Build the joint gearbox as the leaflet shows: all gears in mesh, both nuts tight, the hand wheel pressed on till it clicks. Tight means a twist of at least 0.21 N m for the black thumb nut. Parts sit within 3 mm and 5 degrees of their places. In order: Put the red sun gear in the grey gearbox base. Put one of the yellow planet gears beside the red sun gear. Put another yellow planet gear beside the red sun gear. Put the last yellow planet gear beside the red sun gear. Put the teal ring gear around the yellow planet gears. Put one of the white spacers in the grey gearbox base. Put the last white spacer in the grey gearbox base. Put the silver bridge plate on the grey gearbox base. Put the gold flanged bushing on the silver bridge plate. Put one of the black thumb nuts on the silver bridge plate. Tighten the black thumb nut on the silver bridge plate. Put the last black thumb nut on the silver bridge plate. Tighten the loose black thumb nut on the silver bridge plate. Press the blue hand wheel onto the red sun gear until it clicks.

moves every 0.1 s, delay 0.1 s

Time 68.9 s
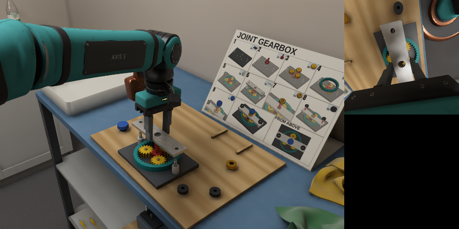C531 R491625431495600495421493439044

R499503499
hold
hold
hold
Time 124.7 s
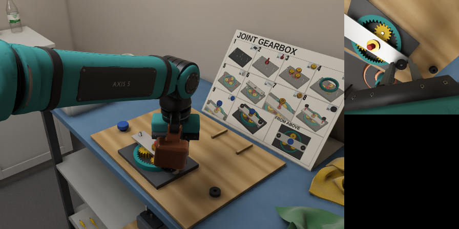C531 R503633416499600501600501497036

R499498499501449499500
R499498499501445499500
R499499499501444499500
R500499499500444500500
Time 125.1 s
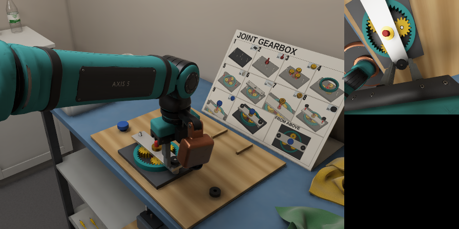C531 R503633416500600501584500555036

R500499499500444500500
R500499499500444500500
R499499499501444499500
R499499500501444499500
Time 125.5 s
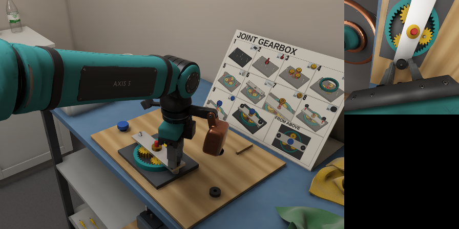C531 R503633416499600500528500596036

R499499499501444500500
R499499499501448500500
R500499499500465500500
hold
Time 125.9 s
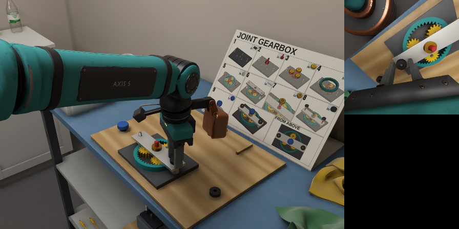C531 R503633416499600500463499593036

hold
hold
R499499500501500500465
hold
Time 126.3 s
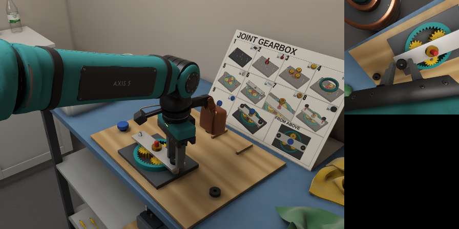C531 R503633416499600500456500590034

hold
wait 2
R499499500500509500500
R499499499500522500500
R499499499500530500500
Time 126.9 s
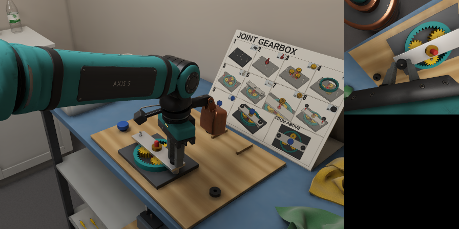C531 R503633416499600500460499592027

R499499499500528500500
R499499500500521500500
R500499500500513500500
R500499500500509500500
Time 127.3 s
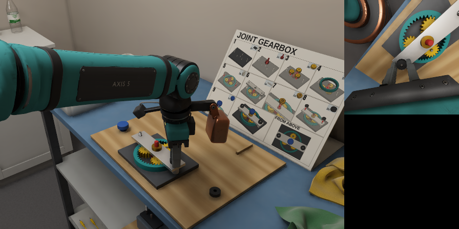C531 R503633416499600500491499600026

R499499500500507500500
R499499500500507500500
R499499500500507500500
R499499500500510500500
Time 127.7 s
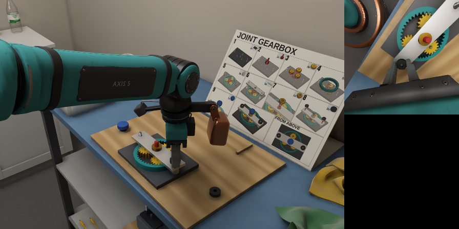C531 R503633416499600500499500600026

R499499500500515500500
R499499499500499500500
hold
hold
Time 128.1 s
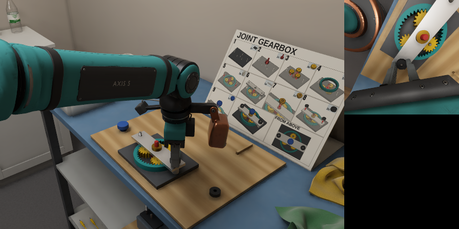C531 R503633416499600500505500600026

hold
hold
R500499500500504500500
R500499500500508500500
R500499500500513500500
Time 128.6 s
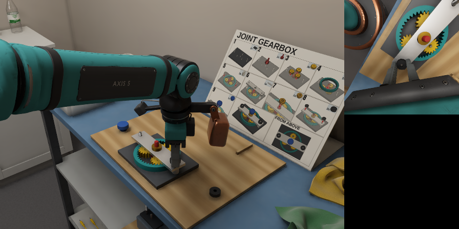C531 R503633416499600500503500600026

R499499500500514500500
R499499499500512500500
R499499500500509500500
R499499500500507500500
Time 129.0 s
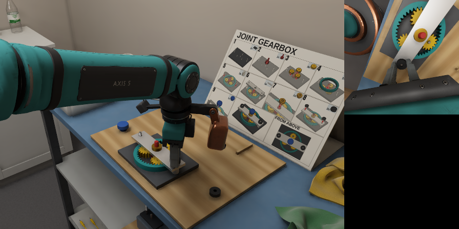C531 R503633416499600500517500599027

R499499500500506500500
R499499500500506500500
R500499500500505500500
R500499500500504500500
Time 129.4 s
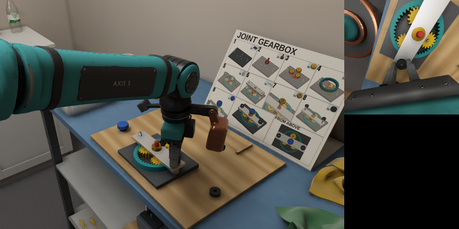C531 R503633416499600500523501597027

hold
hold
hold
R499499500501501500515
R499499500501501500507
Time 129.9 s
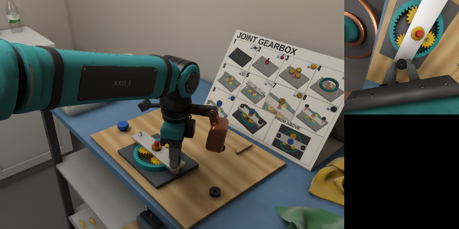C531 R503633416499600500524501597027

hold
hold
R500495499
R500489499
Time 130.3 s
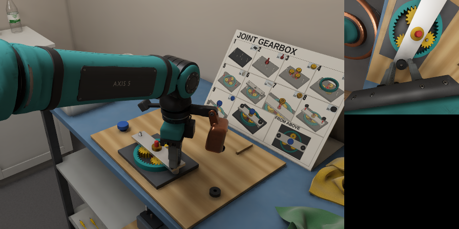C531 R503633416499600500525500597034

R501482498
R502476497500499499500
R505477495500493500500
R510482492500485500500
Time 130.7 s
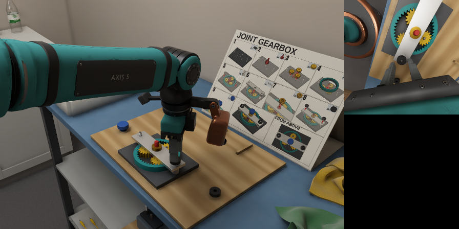C531 R503627415500600500524500597034

R514490489500478500500
R516495487500473500500
R517497486500470500507
R517499486500469499500
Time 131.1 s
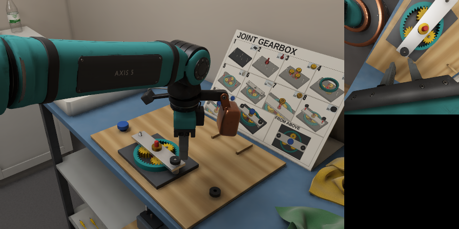C531 R508624411499600500497500600034

R517500486500468499500
R517502486500468499500
R517503486500469500500
R516505486500469500500
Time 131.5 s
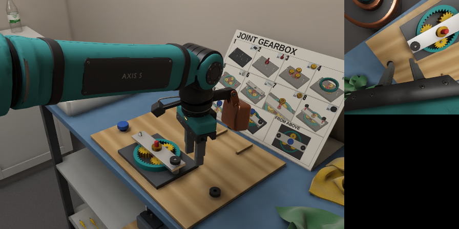C531 R514624407500600500458500591041

R516506487500469500500
R515507487500469500500
R515509488501469500500
R514511489501469500500
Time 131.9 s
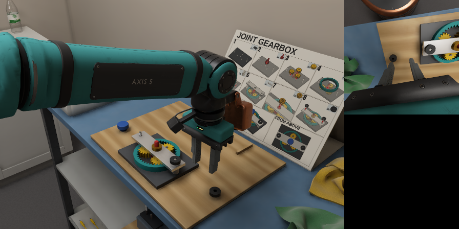C531 R520627402499600500427499569041

R512513490500469499500
R510515491500469499500
R508516492500472500500
R506515494500476500500
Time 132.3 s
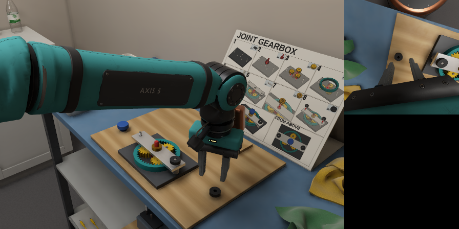C531 R525632399499600500407499536041

R504514496500482500500
R502513498500488500500
R500510498500494500500
hold
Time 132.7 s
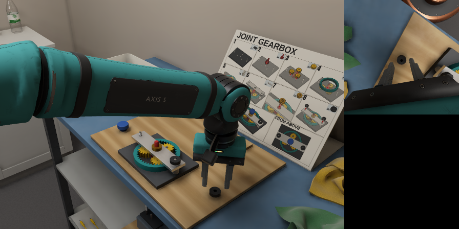C531 R526637397499600500401499515041

hold
hold
R500502500
R499506500500499500500
R499510500
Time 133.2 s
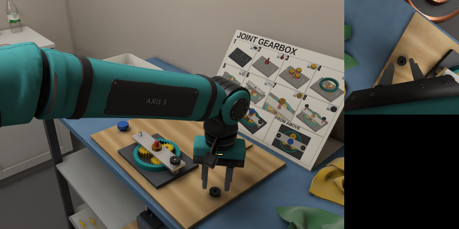C531 R526638397499600500401499514041

R499511500
R499510500
R499507500
R499504500
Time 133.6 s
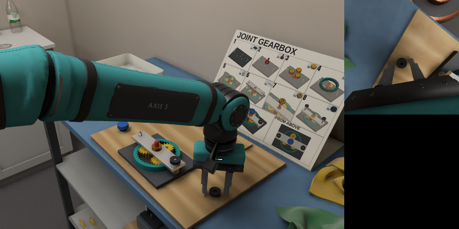C531 R526642397499600500401499513041

R499502500
hold
hold
R500499499500500499477
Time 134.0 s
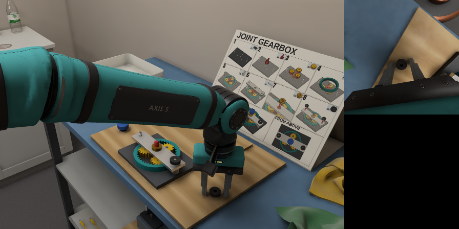C531 R526644398499600500401499513041

hold
hold
hold
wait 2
R499492500
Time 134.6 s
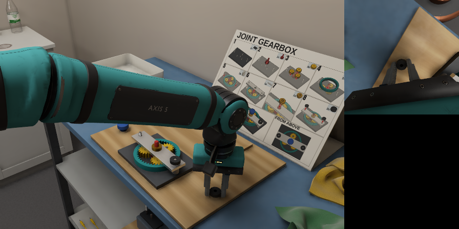C531 R526644398500600500401500513027

R497485501501499500500
R491473507501496500500
R483466516500493500500
R473465527500489500500
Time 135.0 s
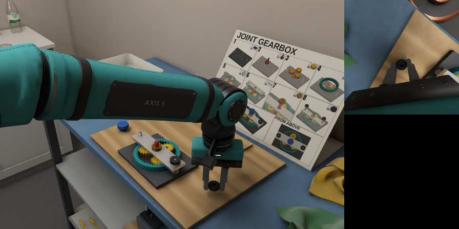C531 R525638399500600501401500511027

R465469535500485500500
R458476540500483501500
R456482543500482501500
R455487545500482501500
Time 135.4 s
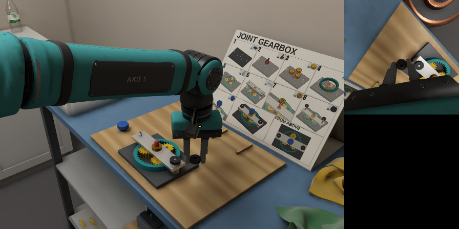C531 R513628412500600500400500493027

R454491545501482501500
R454494545501483501500
R454497545501483501500
R455500545501483501500
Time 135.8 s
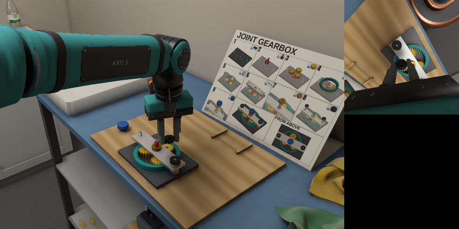C531 R497625428500600499404500471027

R457502543501483501500
R462504537501486501500
R469507530500490501500
R478508521
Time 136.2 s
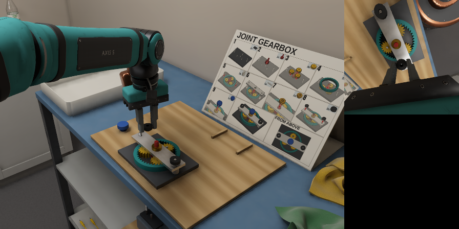C531 R483626443500600500412500453027

R487508512
R494507505501499500500
R498505501
hold
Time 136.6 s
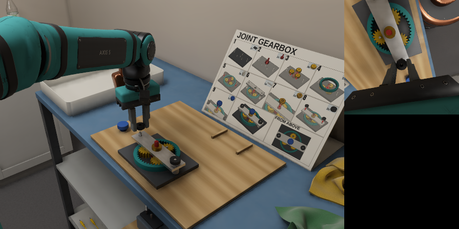C531 R478629448500600500413500450027

hold
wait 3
R499500499
R499502499
R499502499
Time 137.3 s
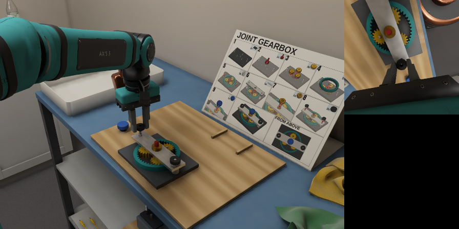C531 R478629448500600500413500450027

R499503499
R500504499
R500505499
R500505499
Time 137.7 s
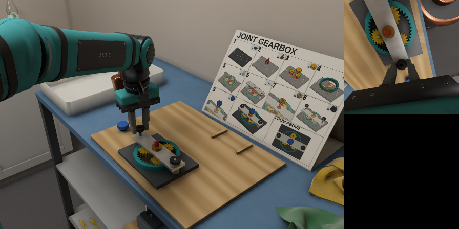C531 R478631448500600500413500450027

R500504499
R500503499
hold
hold
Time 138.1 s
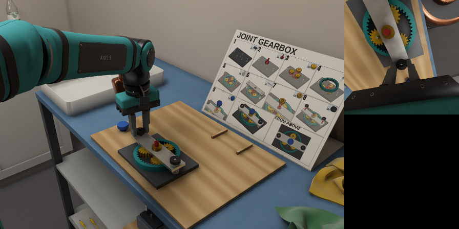C531 R478633447500600500413500450027

R500500500500521500500
R500500500500543500500
R499500500500558500500
R499500500500561500500
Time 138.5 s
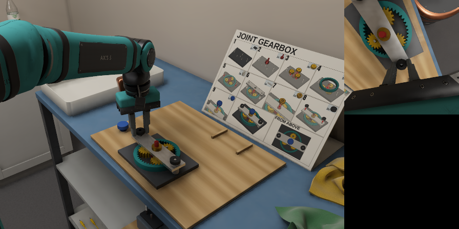C531 R478633448500600500405500470027

R499500499500561500500
R499500499500561500500
R499500499500562500500
R499500500500562500500
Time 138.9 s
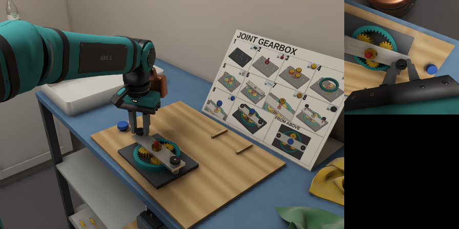C531 R478633448500600500410500543027

R499500500500562500500
R499500500500561500500
R498500500500561500500
R498500500500562500500
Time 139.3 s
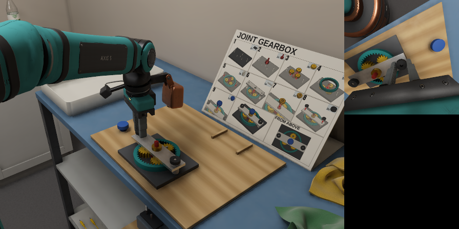C531 R478633447500600500465500594027

R498500500500562500500
R498500500500562500500
R498500500500561500500
R498500501500562500500
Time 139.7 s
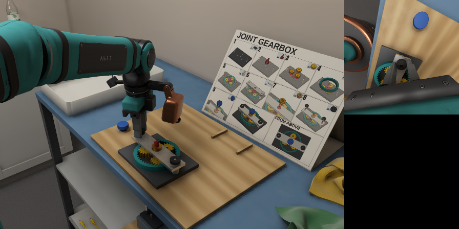C531 R478633447500600500539500592027

R498500501500562500500
R498500501500562500500
R499500501500561500500
R499500501500558500500
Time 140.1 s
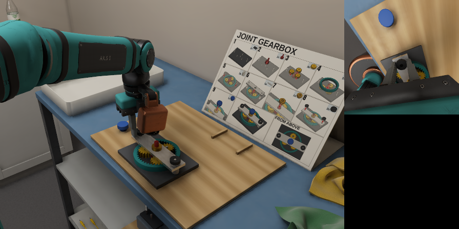C531 R478633447501600499592500540027

R499500501501540500500
R499500501501521500500
hold
hold
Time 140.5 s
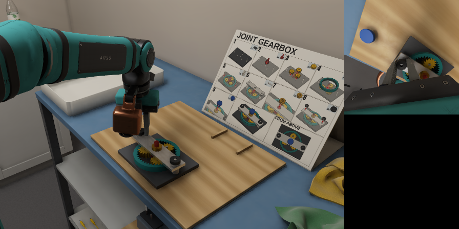C531 R478633447500600499599499487027

hold
R499499499500500500500
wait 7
R500499499500500500514
R500499499500500500508
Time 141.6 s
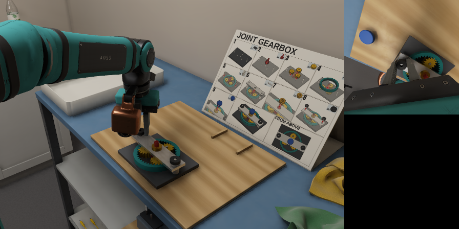C531 R478633447500600499599499486027

hold
hold
hold
R499499500
R499500501
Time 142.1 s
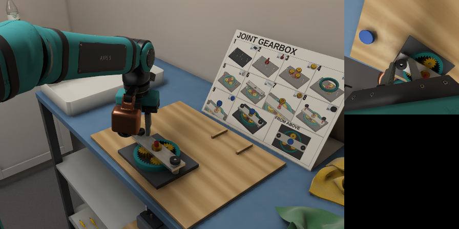C531 R478633447500600499599500486035

R499501501501486501500
R500500500501464501500
R500500499500445501500
R500499499500436500500
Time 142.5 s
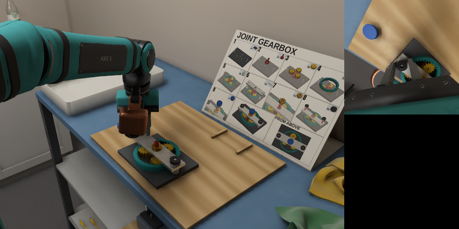C531 R478633447500600500599500512035

R500499500500434500500
R499499499500433501500
R499499499500434501500
R500499499500434501500
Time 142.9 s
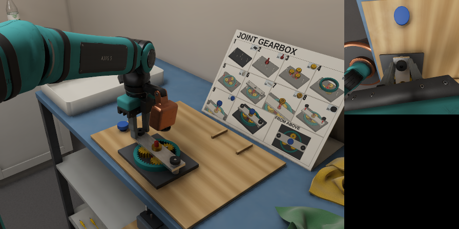C531 R478633447499600499559501581035

R500499499500434500500
R500499499500434500500
R499499499500434501500
R500498499500434501500
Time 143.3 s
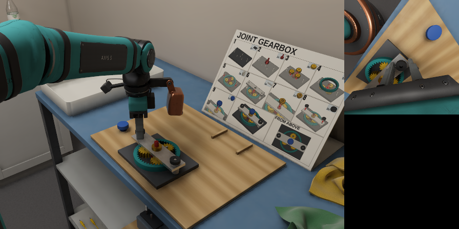C531 R478634447500600498481502598035

R500499499500434501500
R500499499500434501500
R500499499500434501500
R500499499500434501500
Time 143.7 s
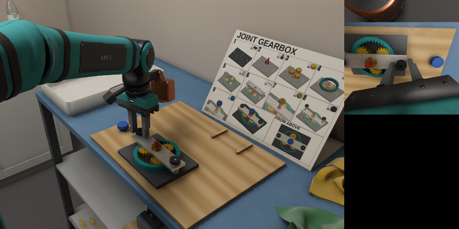C531 R478634447500600498415502553035

R500499499500434501500
R500499499500434501500
R500498499500434501500
R500498499500434501500
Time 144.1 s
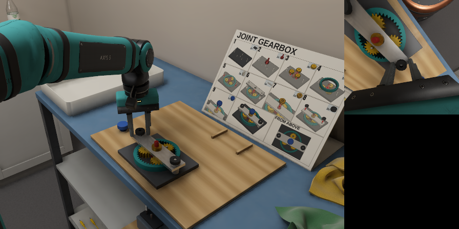C531 R478634447501600498403501474035

R500499499500434501500
R500499499500434501500
R500499499500434501500
R500499499499434501500
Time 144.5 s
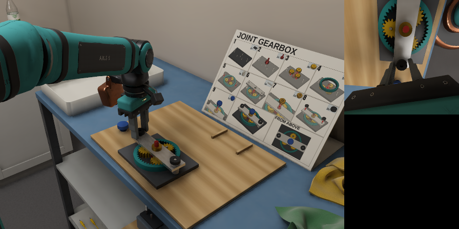C531 R478633447502600499454500411035

R500499499499434501500
R500499500499434501500
R500499500500434501500
R500499499500434501500
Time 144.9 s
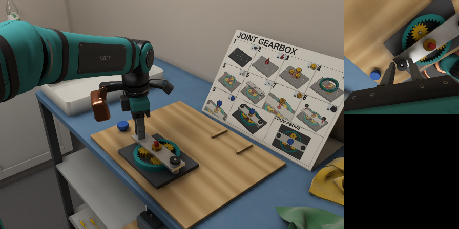C531 R478633448501600499533499406035

R500499499500448501500
R499499499500471500500
hold
hold
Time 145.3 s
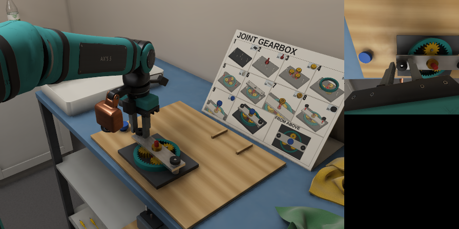C531 R478633448500600500578500438035

R500499499500500500500
hold
hold
R500498499500500500486
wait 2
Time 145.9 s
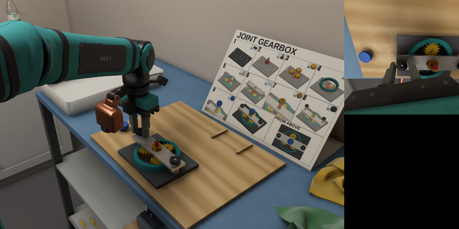C531 R478634447500600500579500438027

hold
R499499499500500500492
R499499499500514500500
R499499499500536500500
R499498499500555500500
